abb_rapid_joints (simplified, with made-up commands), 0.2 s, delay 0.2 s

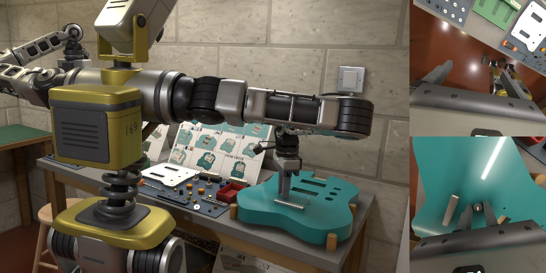R joints 57 84 -77 120 -103 75 -78, 325 -365 66, 0 0 -100, 90 44 0, 26. L joints 125 85 -94 119 -71 115 -142, 305 371 322, 0 0 -100, 0 -100 0, 110. Torso joints 479. Base. Camera -687 -487 503, 90 34 -26, 36 -93 1
T_ROB_R: MoveAbsJ [56.6,84.4,-76.5,120.4,-103.2,74.5,-78.4], v10, fine, tool0;
T_ROB_R: g_MoveTo 25.9;
T_ROB_L: MoveAbsJ [124.8,84.6,-94.1,119.0,-71.2,114.7,-141.6], v10, fine, tool0;
T_ROB_L: g_MoveTo 110.0;
Set_torso [478.5];
Set_base [0.0,0.0,0.0];

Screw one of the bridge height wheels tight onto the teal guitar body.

T_ROB_R: MoveAbsJ [59.6,84.1,-80.0,120.0,-103.3,74.4,-129.2], v80, fine, tool0;
T_ROB_L: MoveAbsJ [124.6,84.8,-94.3,119.2,-71.4,114.4,-141.6], v10, fine, tool0;
Set_torso [480.5];
